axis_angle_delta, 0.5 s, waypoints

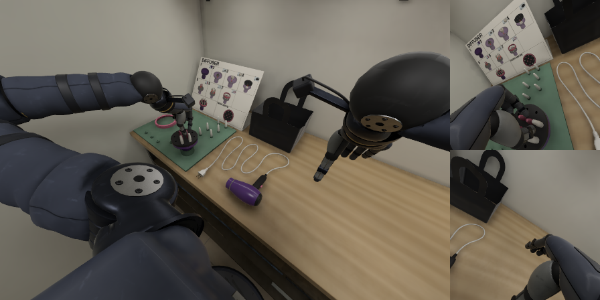R 435 76 235, 0 0 -100, 100 0 0, 96, tips 15 -12 123, 21 106 124, 4 106 125, -13 107 122, -28 104 102. L 297 505 154, 0 0 -100, -86 -51 0, 8, tips 15 -31 124, 15 -63 125, 7 -44 67, -10 -42 59, -21 -40 54. Base. Head 49 44. Camera 104 62 496, 47 54 -70, 76 -65 0

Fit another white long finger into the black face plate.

right position: 0.0 0.0 0.0
left position: 0.2 0.1 0.4; rotation: -0.25 0.30 0.92 0.2; gripper: 0.9; thumb: 0.0 0.0 0.0; index: 0.0 0.1 0.0; middle: 0.0 0.0 0.7; ring: 0.0 0.2 0.6; little: 0.0 0.1 0.5
base: 0.0 0.0 0.0
